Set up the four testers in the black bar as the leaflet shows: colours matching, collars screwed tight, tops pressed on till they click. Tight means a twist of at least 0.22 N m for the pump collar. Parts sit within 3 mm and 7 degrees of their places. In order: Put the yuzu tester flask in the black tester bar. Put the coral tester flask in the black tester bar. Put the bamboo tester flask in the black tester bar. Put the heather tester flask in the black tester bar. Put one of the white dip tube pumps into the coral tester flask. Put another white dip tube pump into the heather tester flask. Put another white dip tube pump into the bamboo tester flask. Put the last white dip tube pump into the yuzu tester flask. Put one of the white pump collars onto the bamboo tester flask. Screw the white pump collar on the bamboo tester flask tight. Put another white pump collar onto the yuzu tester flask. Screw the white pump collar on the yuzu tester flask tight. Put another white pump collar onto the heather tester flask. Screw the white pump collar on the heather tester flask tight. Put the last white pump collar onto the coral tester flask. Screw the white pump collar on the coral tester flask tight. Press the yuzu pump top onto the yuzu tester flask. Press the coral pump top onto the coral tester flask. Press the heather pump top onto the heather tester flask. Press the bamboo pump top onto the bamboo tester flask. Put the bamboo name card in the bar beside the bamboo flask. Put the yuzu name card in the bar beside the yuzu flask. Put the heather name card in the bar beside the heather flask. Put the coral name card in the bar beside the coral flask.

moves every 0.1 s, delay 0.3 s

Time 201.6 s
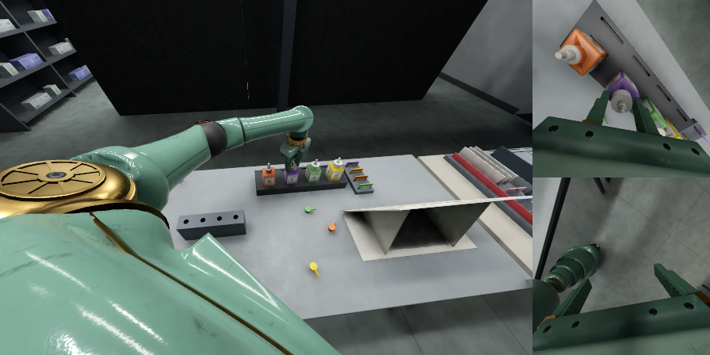C549 R636554167500600500577500436110e610518232 L527630376501600501577499564041e463569341 E539549

hold
L500501500
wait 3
L499500500500504499500
L499500499500523499500
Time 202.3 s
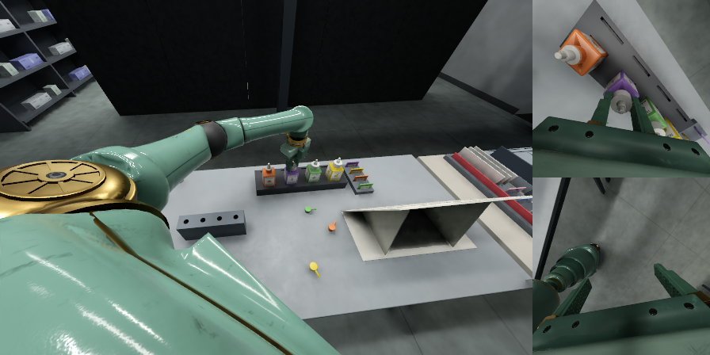C549 R636554167500600500577500436110e610518232 L527630376501600501577499564032e463569341 E539549

L500501499500542500500
L500501499499552500500
L500500499499554500500
L500501499499554500500
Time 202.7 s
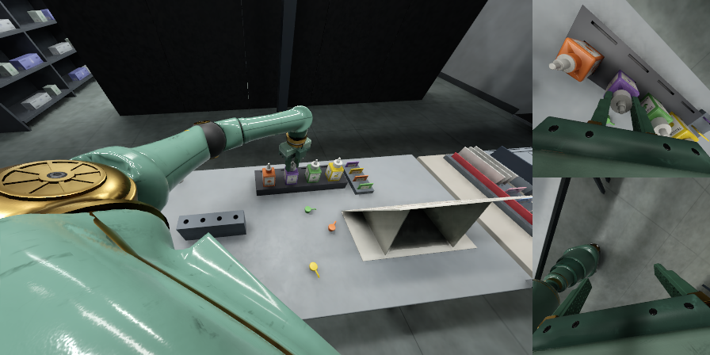C549 R636554167500600500577500436110e610518232 L527630376501600501590498544032e462569341 E539549

L500501499499554500500
L499501499499553500500
L499501499499554500500
L499500499499554500500
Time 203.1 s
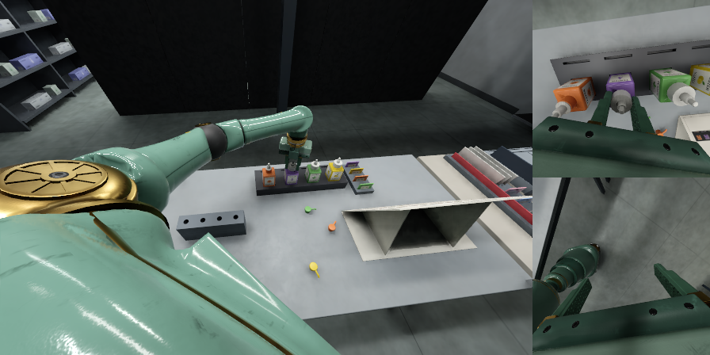C549 R636554167500600500577500436110e610518232 L527630376501600500594499467032e463570340 E539549

L499500499499553500500
L500501499499553500500
L500501499499554500500
L500501499499554500500
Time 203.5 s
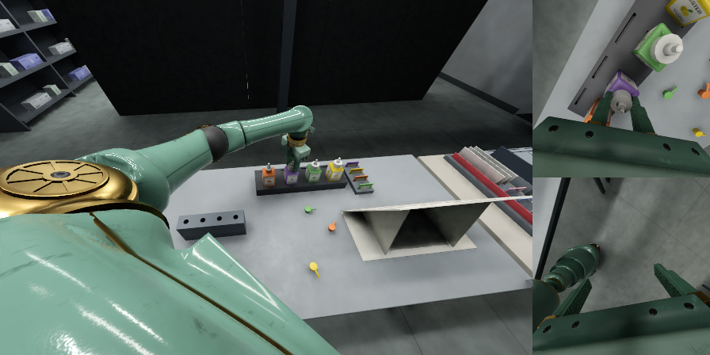C549 R636554167500600500577500436110e610518232 L527630376501600499541499409032e464571340 E539549

L499501499499554500500
L499501499498553501500
L499501499498554501500
L499501499498553501500
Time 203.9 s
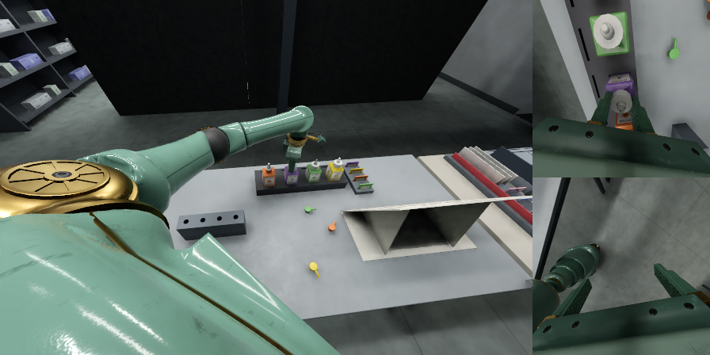C549 R636554167500600500577500436110e610518232 L527630376500600500463500407032e464572339 E539549

L499500499499554500500
L499501499499554501500
L499501499499554501500
L498500499499553501500
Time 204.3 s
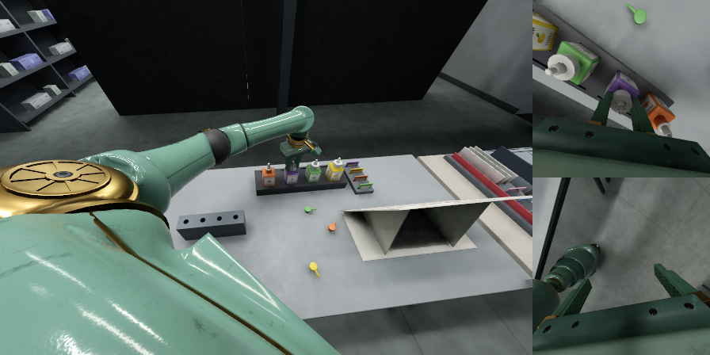C549 R636554167500600500577500436110e610518232 L527630376499600500407500462032e465573339 E539549

L498501499499553501500
L498501500499553501500
L499501500499553501500
L499500500499554501500
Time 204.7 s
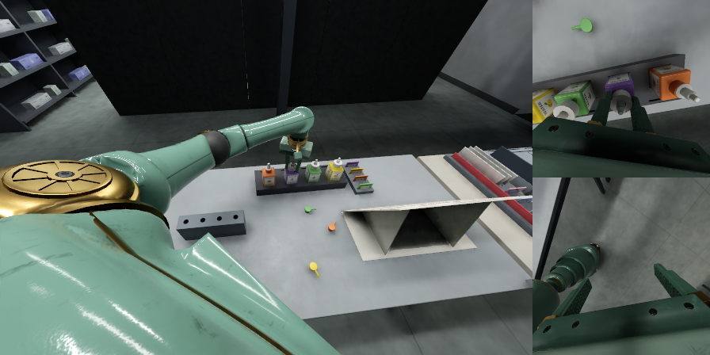C549 R636554167500600500577500436110e610518232 L527630376500600501409499541032e464574338 E539549

L499500500500550501500
L499500500500532501500
hold
hold
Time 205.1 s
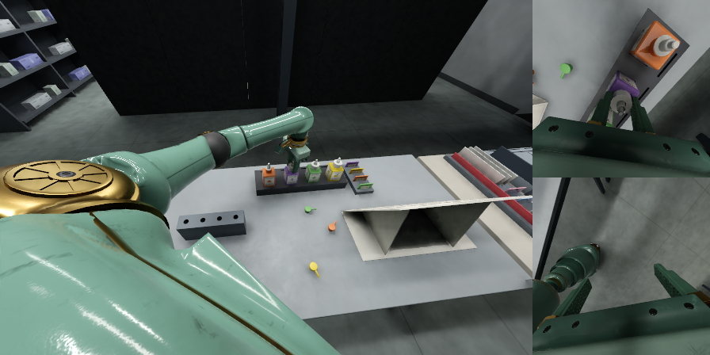C549 R636554167500600500577500436110e610518232 L527631376500600501465499594032e465575338 E539549

hold
L499500500500500500514
L499500500500500500509
hold
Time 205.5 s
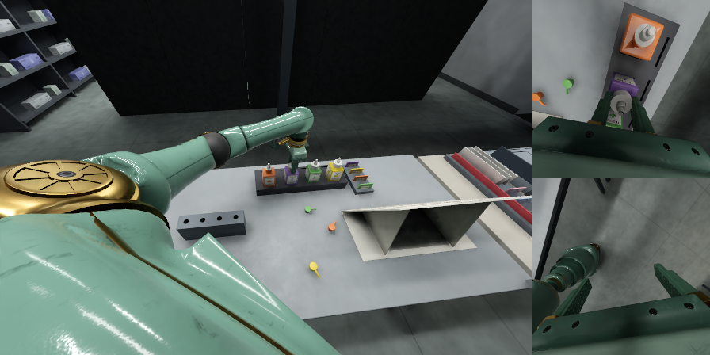C549 R636554167500600500577500436110e610518232 L527631376500600501483499599032e465575338 E539549

hold
L500500499501489500500
L500500500501468500500
L499499500500453500500
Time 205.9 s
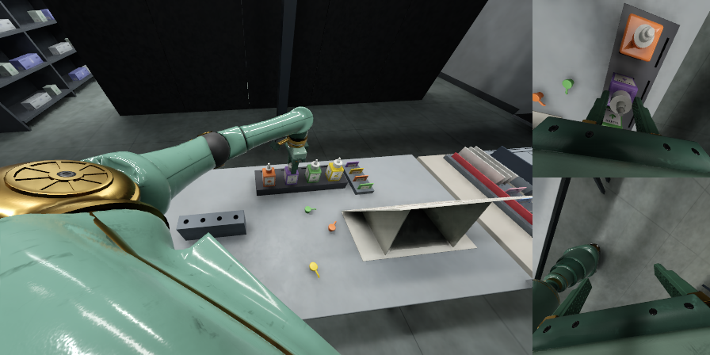C549 R636554167500600500577500436110e610518232 L527631376500600501484499599041e464575338 E539549

L500499500500448500500
L500500499501447501500
L500500499501448501500
L499499500501447500500
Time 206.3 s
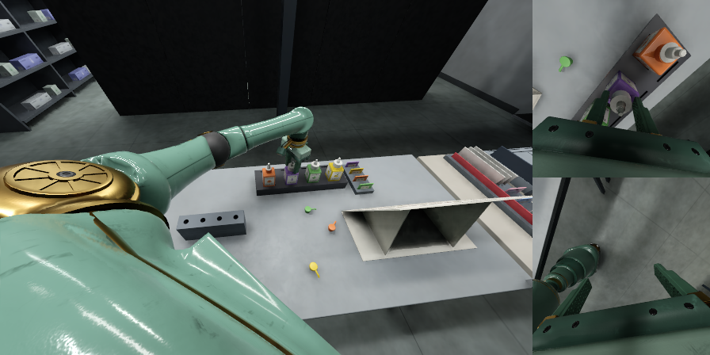C549 R636554167500600500577500436110e610518232 L527631376500600501438499578041e465575338 E539549

L499499500501448500500
L500499499500448500500
L500500499500448500500
L500500499501448500500
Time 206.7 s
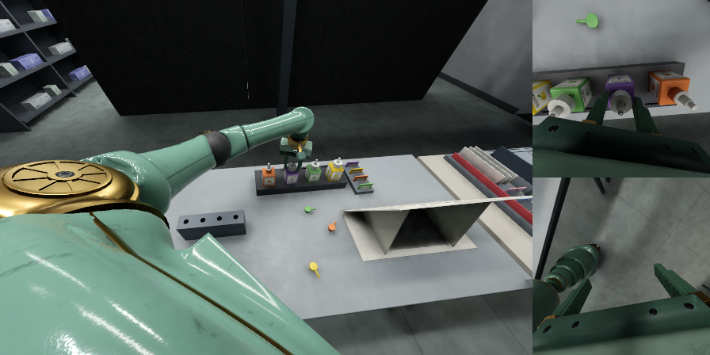C549 R636554167500600500577500436110e610518232 L527631376499600501401499510041e465574338 E539549

L500500500501448500500
L500499500500448500500
L499499499500448500500
L499500499501448500500
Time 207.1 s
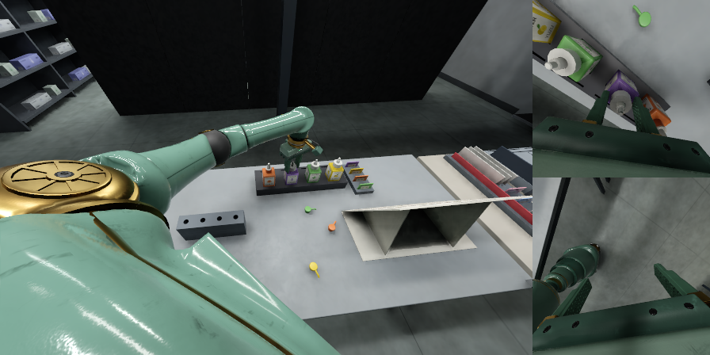C549 R636554167500600500577500436110e610518232 L527631376499600500422499437041e465574339 E539549

L500500500501447500500
L500499500500448500500
L500499500500448500500
L500499500500448500500
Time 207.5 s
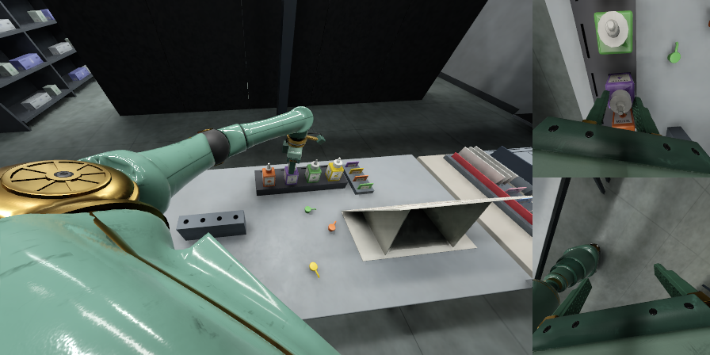C549 R636554167500600500577500436110e610518232 L527631376500600499489499401041e465573339 E539549

L500499500500448500500
L499500500501448500500
L499500500501448500500
L500500500500447500500
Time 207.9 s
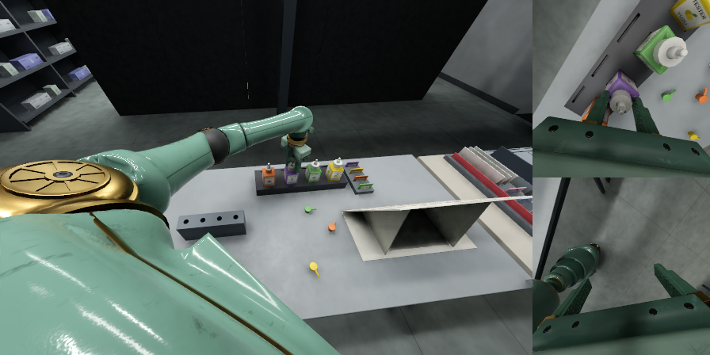C549 R636554167500600500577500436110e610518232 L527631376501600499555499416041e464573339 E539549

L500499500500448500500
L500499499500460500500
L500499499500480500500
L500500500500495500500
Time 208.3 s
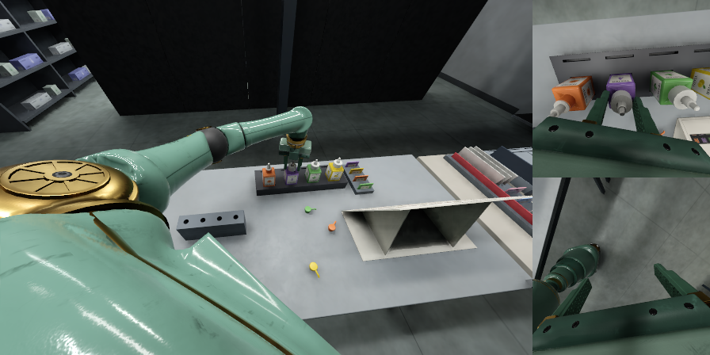C549 R636554167500600500577500436110e610518232 L527631376501600500598499480041e464572340 E539549

hold
hold
L499499499500500500460
hold
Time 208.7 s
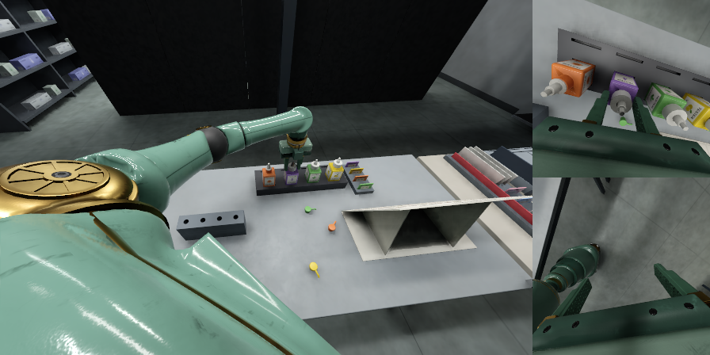C549 R636554167500600500577500436110e610518232 L527631376501600500599499517041e464572340 E539549

hold
L500500500
L500501500
hold
hold
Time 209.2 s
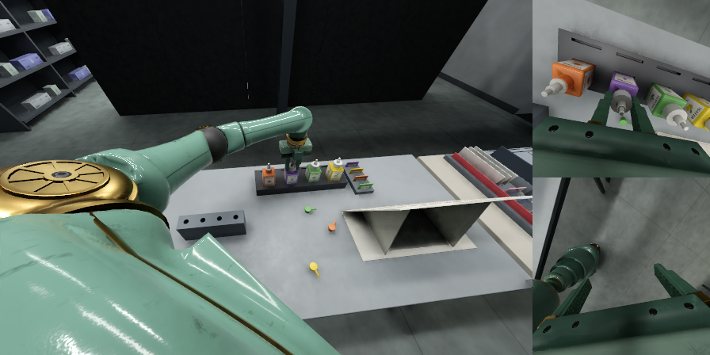C549 R636554167500600500577500436110e610518232 L527631376501600500599499517032e463572340 E539549

hold
L500501500500512500500
L500501500500534500500
L499501499500549499500
L499501499499554499500
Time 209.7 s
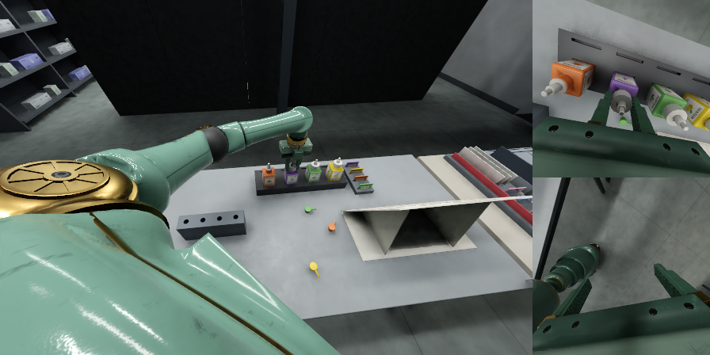C549 R636554167500600500577500436110e610518232 L527631376501600500599499517032e464572340 E539549

L500501499499555500500
L500501499499554500500
L500500499499555500500
L499500499499555500500
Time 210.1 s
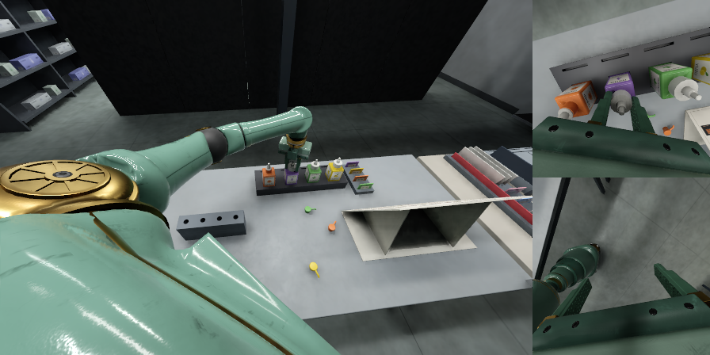C549 R636554167500600500577500436110e610518232 L527631376501600500590499455032e463572339 E539549

L499500499499555500500
L499501499499554500500
L500501499498554500500
L499501498498553501500
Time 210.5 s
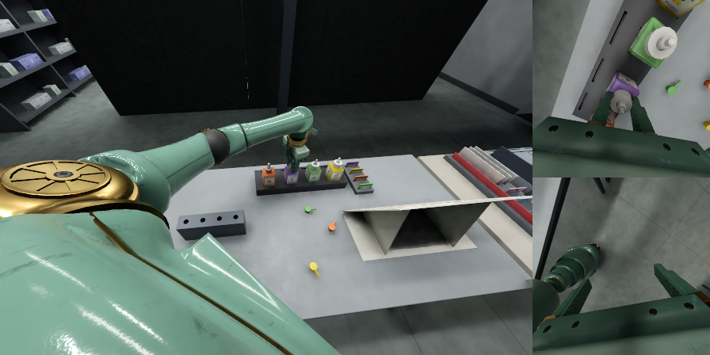C549 R636554167500600500577500436110e610518232 L527631376500600500529500404032e464573339 E539549

L499501498499553501500
L499501499499554500500
L499500499498555501500
L499501499498554501500
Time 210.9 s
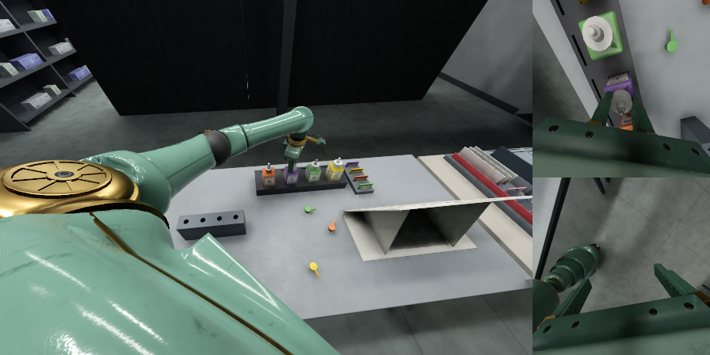C549 R636554167500600500577500436110e610518232 L527631376500600500460500409032e465574339 E539549

L499501499499554501500
L499501499499554501500
L499500499499549501500
L498501499499540501500
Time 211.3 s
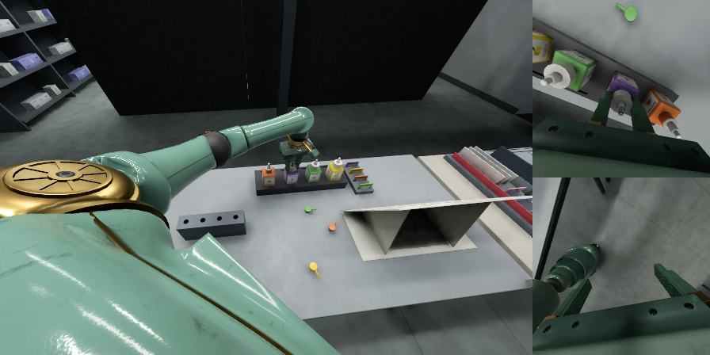C549 R636554167500600500577500436110e610518232 L527631376500600500403500476032e465575338 E539549

L498501500499531501500
L498501500500522501500
L499501499500514501500
hold
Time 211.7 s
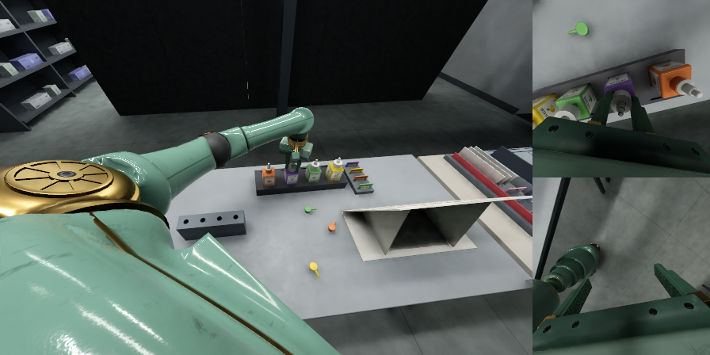C549 R636554167500600500577500436110e610518232 L527631376500600501411499546032e465575338 E539549

L499501500500502501500
hold
hold
L498500499500502501500
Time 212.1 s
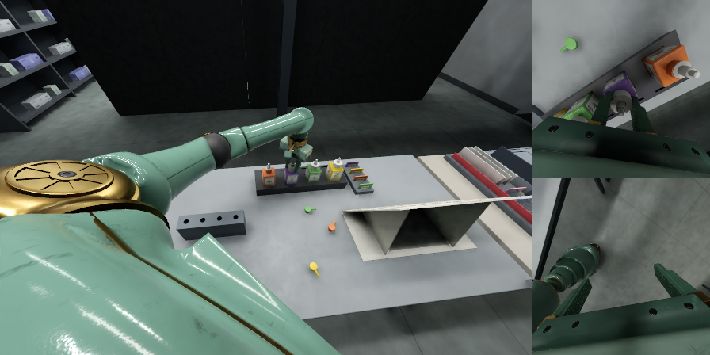C549 R636554167500600500577500436110e610518232 L527631376500600501423499564032e465575338 E539549

L498500499500503501500
L499500500500503501500
hold
hold
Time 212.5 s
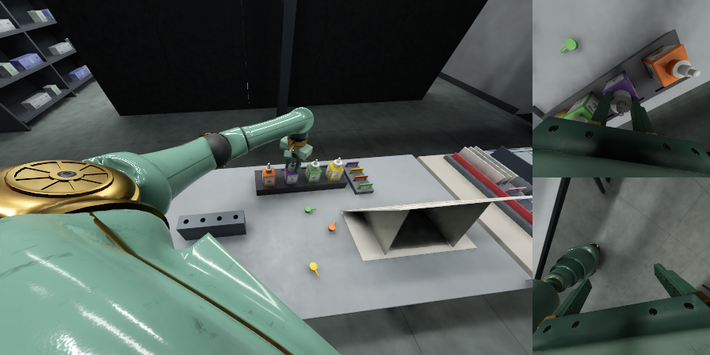C549 R636554167500600500577500436110e610518232 L527631376500600501424499565032e465575338 E539549

hold
L499500499501503500500
L499500499501504500500
L499500500500504501500
hold
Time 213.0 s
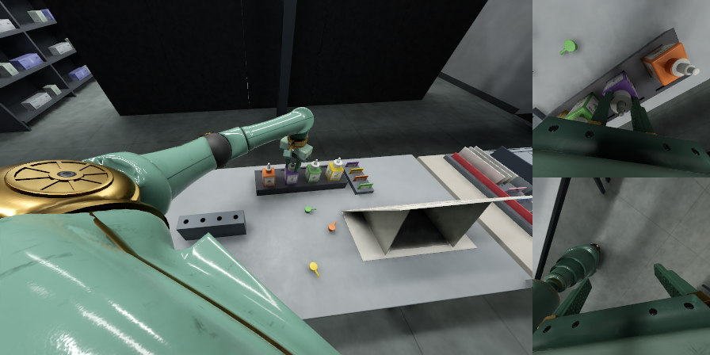C549 R636554167500600500577500436110e610518232 L527631376500600500425499566032e465575338 E539549

hold
L499500499500501501518
hold
hold
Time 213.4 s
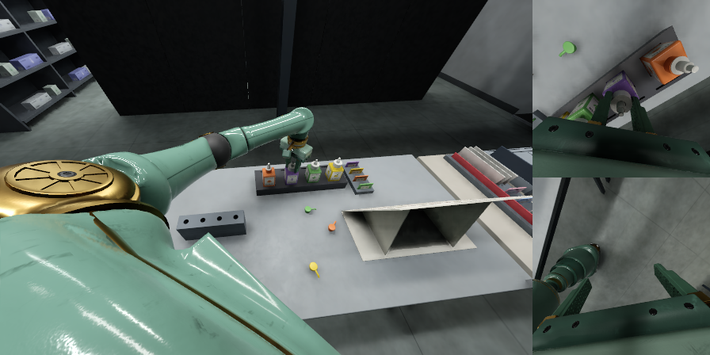C549 R636554167500600500577500436110e610518232 L527631376500600501428499569032e465575338 E539549

hold
L500497500
L500485500
L499472500
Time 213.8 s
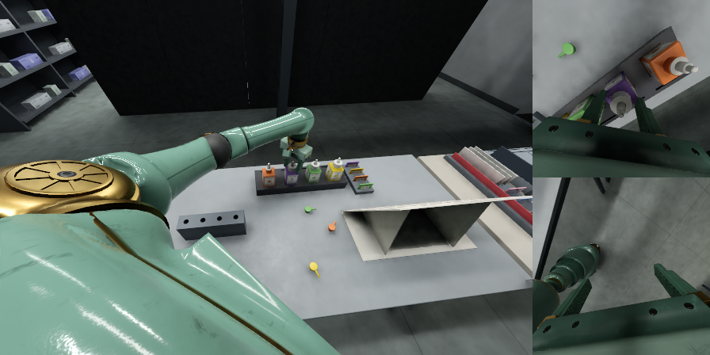C549 R636554167500600500577500436110e610518232 L527631376499600501428499569050e465575338 E539549

L497465500500497499500
L493466500500494500500
L482475502500491500500
L469488502500487500500
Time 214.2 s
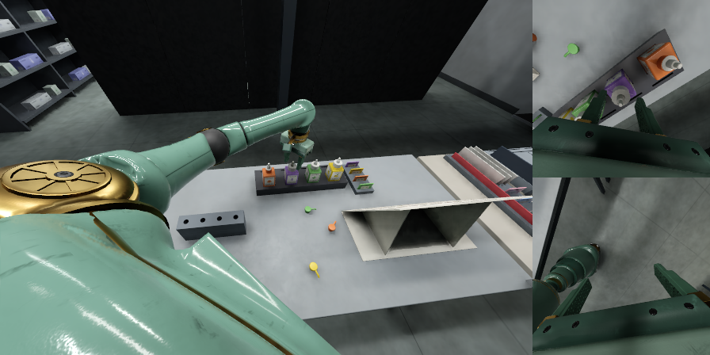C549 R636554167500600500577500436110e610518232 L527623376499600501428499569050e464573339 E539549

L456498503500482500500
L446505503499478500500
L438508504499473500500
L434509504500469500500
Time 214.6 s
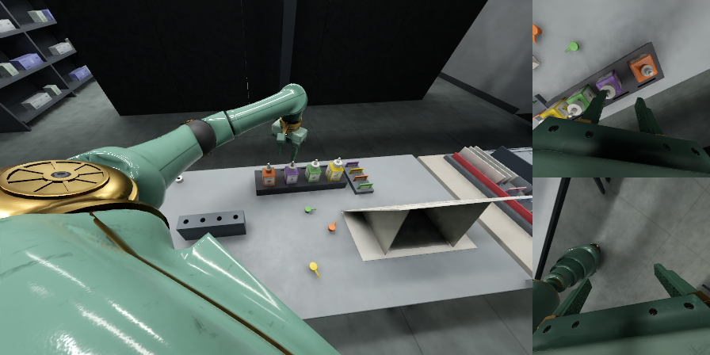C549 R636554167500600500577500436110e610518232 L517615377499600502417499556050e456569342 E539549

L433510504500466500500
L431510504500464500500
L432509504500464500500
L433509504500463500500
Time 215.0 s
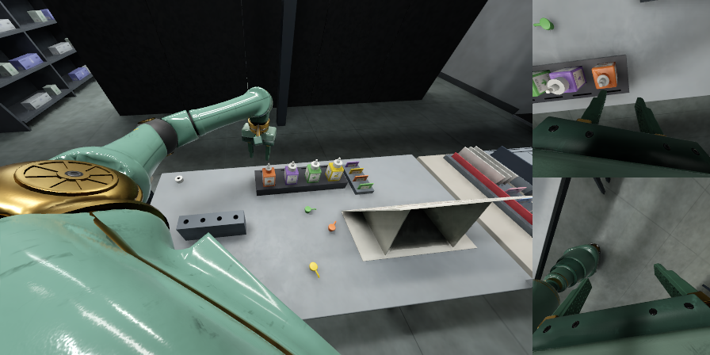C549 R636554167500600500577500436110e610518232 L494618379499600501403499524050e433567340 E539549

L432509504500462500500
L432508504500463501500
L433508504500463501500
L434508504500464500500
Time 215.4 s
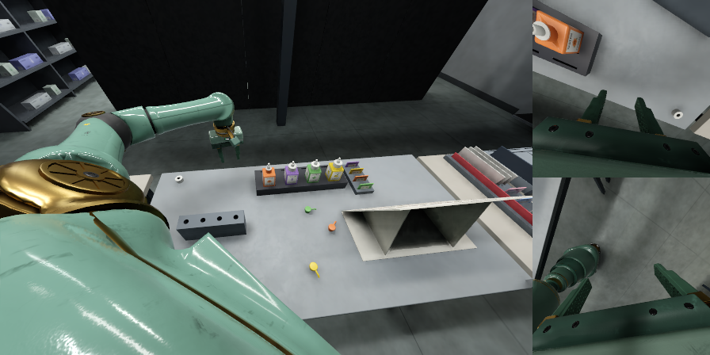C549 R636554167500600500577500436110e610518232 L462623381500600501407500463050e411559332 E539549

L432508505500465500500
L433509505500467500500
L438509504500471501500
L445510503500476501500
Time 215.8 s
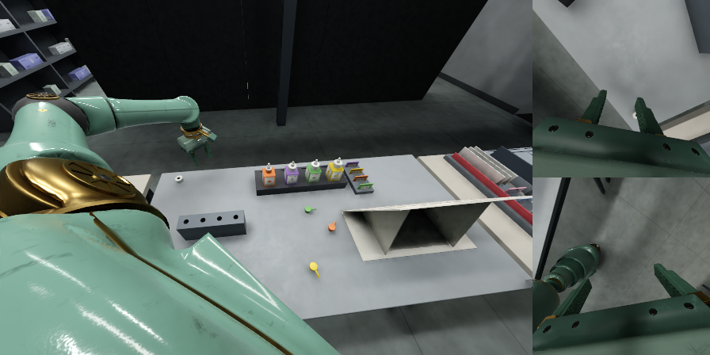C549 R636554167500600500577500436110e610518232 L436626383499600500435499424050e399546326 E539549

L454518502501479501500
L465527502501482500500
L479531501500487500500
L491528500500491501500
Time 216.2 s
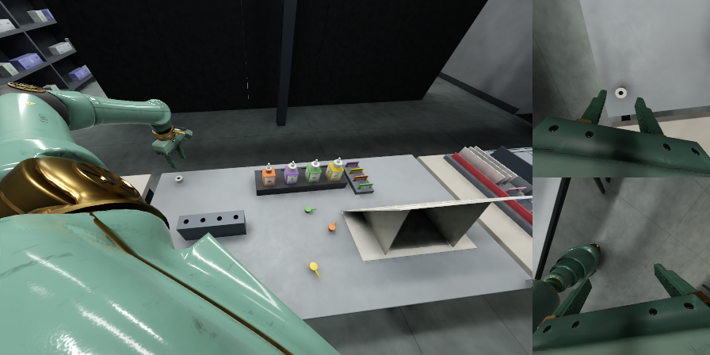C549 R636554167500600500577500436110e610518232 L410631385499600499474499403050e396541323 E539549

L498516499500495501500
L501505499
hold
hold
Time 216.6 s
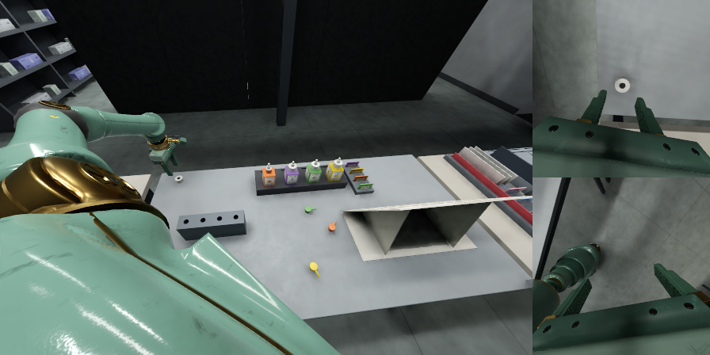C549 R636554167500600500577500436110e610518232 L399644385499600499496499400050e398549324 E539549

hold
hold
L501502500501497500500
L501504499501493499500
L502505499500491499500
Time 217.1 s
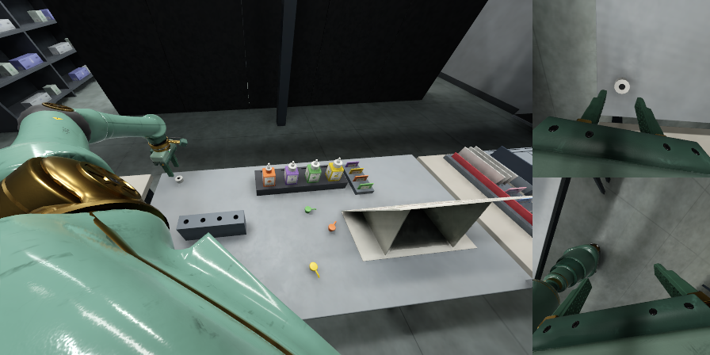C549 R636554167500600500577500436110e610518232 L399644385499600499497499400050e399550324 E539549

L502506499501489499500
L501511500501491500500
L500515500500494500500
L500520500
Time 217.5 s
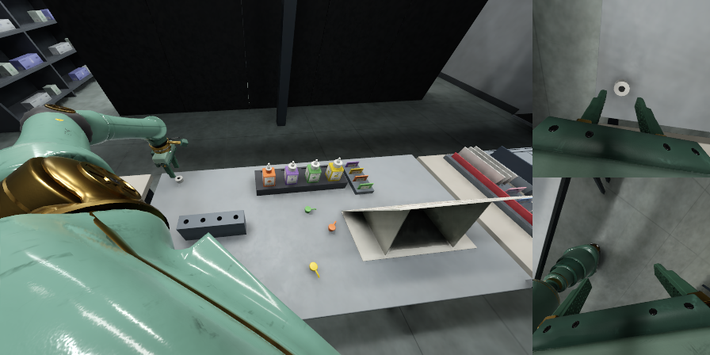C549 R636554167500600500577500436110e610518232 L400646385500600500508500400050e399551324 E539549

L500523499
L500522499
L500517500
L500509500
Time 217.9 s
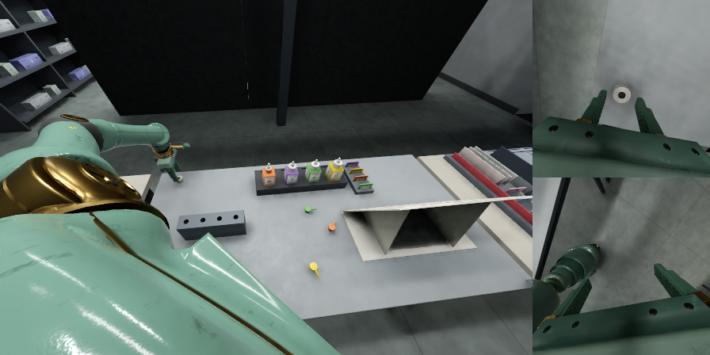C549 R636554167500600500577500436110e610518232 L400654385501600500515500401050e401556325 E539549

hold
hold
L500500500
hold
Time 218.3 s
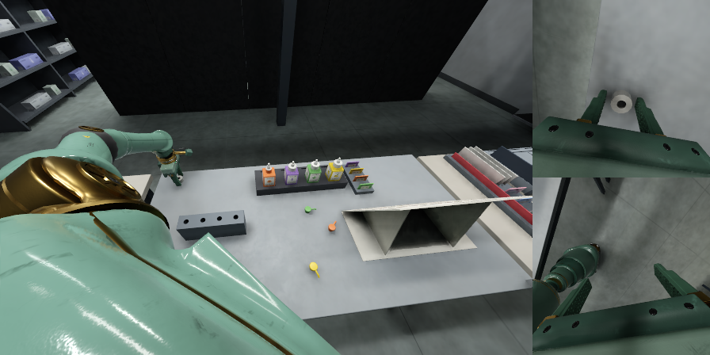C549 R636554167500600500577500436110e610518232 L400660385500600500515500401050e404563325 E539549

L500500500501500500460
L500499500501500500460
L500499499500500500460
L500500499500500500490
L500498500500500500490
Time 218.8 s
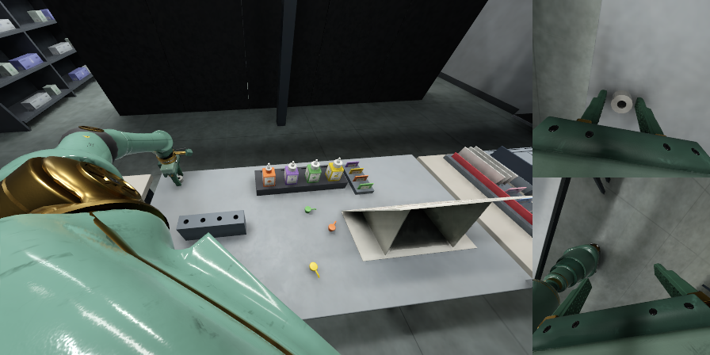C549 R636554167500600500577500436110e610518232 L400660385500600500515500401050e404563325 E539549

L501486500500498500490
L505474500500495500500
L514470498500491500500
L526472497499487499500
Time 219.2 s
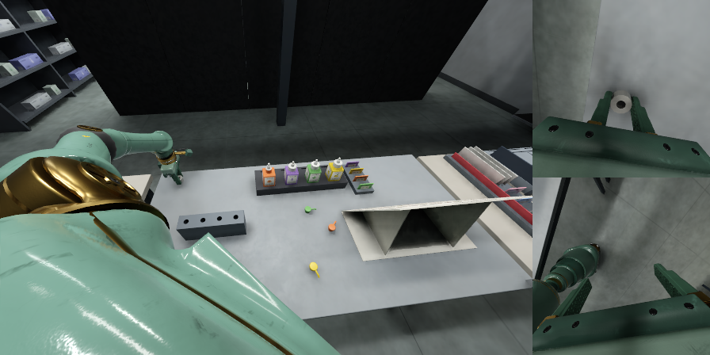C549 R636554167500600500577500436110e610518232 L400659385500600501515501401032e404562325 E539549

L539475496499482499500
L550478496500478500500
L557477496500474500500
L560476496500471500500
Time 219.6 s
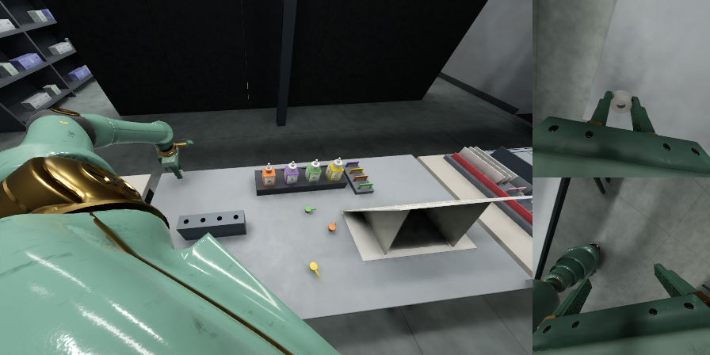C549 R636554167500600500577500436110e610518232 L406648385500600501528501404032e399552325 E539549

L562476495500468500500
L562476495500467500500
L562475496500466499500
L562476495500466499500e522513515
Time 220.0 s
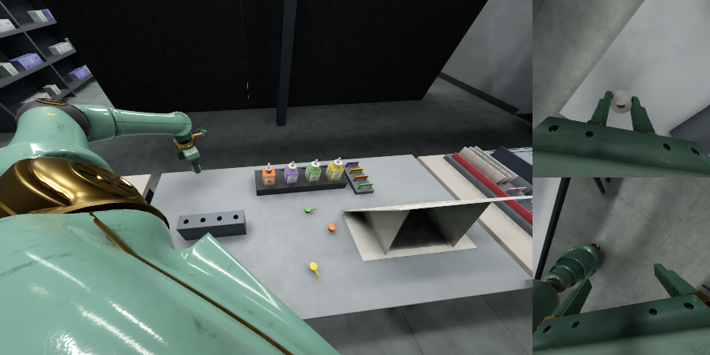C549 R636554167500600500577500436110e610518232 L429638383500600501561501421032e399549325 E539549

L561476495500466500500
L562475495500467500500
L561476495500469500500
L560477495500471500500
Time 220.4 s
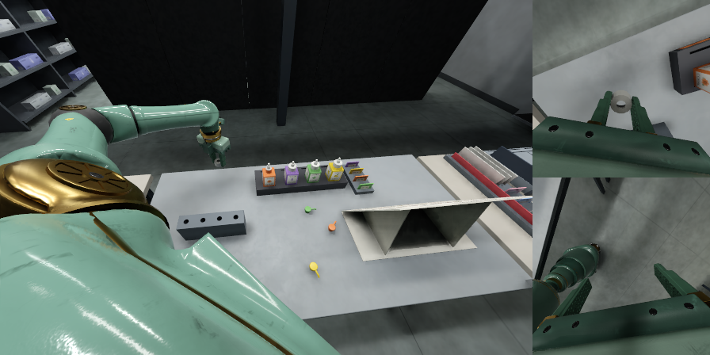C549 R636554167500600500577500436110e610518232 L453628381500600501589501454032e406554330 E539549

L555479496501475500500
L548481497501480500500
L538488497500485500500
L530496497500489499500
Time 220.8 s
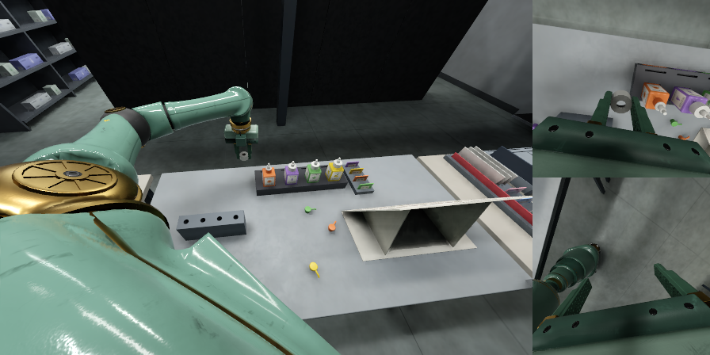C549 R636554167500600500577500436110e610518232 L483616378499600500600501505032e422559338 E539549

L518508498500494499500
L508517499500497499500
L501514499
hold
